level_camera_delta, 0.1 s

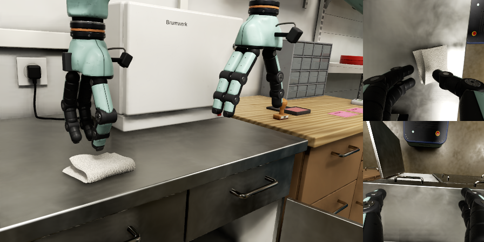R 159 112 646, 0 100 0, -77 0 -63, 152, tips 0 -92 177, 15 90 178, -15 90 178. L -163 178 560, 1 100 0, 67 0 -74, 37, tips 0 30 177, 15 -29 178, -15 -29 178. Camera 247, 1 24 97, 100 -6 0

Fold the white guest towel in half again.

R500500500 L500495486500500500503t500502500i500499500m500499500
